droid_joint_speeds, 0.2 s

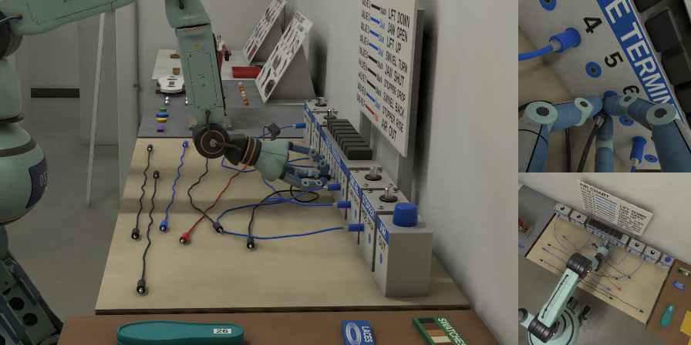R joints 4 57 106 -9 -62 64, 654 -10 833, 94 8 -33, 23 -87 44, 7, tips 0 -11 145, 8 4 144, -13 7 145. Torso joints 280. Base. Camera 401 -1763 1344, 7 96 -28, 100 -6 2

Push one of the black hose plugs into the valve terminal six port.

[0.00, -0.01, 0.01, 0.00, 0.01, 0.00, 0.93, 0.000, 0.000, 0.000, 0.000, 0.000, 0.000, 0.000, 0.000, 0.000, 0.000, 0.000, 0.000, 0.00]
